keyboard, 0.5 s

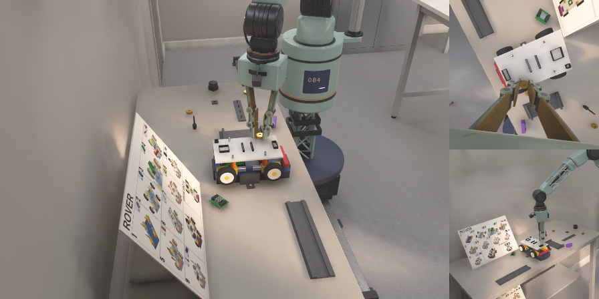R 92 676 1047, -1 100 0, -91 0 42, 23. Base. Camera 798, -2 58 81, 100 3 0

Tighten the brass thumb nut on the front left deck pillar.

> e45 x14
